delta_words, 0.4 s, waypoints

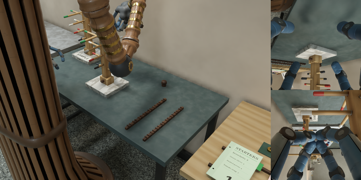R -96 525 1432, -46 79 41, -89 -44 -15, 7, tips 0 -13 176, 14 -2 176, -2 14 177, -14 2 177. L -513 776 1396, 54 84 -6, -51 39 77, 120, tips 0 70 179, 70 0 179, 0 -70 179, -69 0 179. Camera 1657, 0 56 83, 100 -1 0

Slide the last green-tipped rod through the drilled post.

R left 7 near 8 tipaway 0 close 7t500504498i490503494m502489494r510497494 L right 0 tipaway 0 close 1i499500500m500500500r500500500
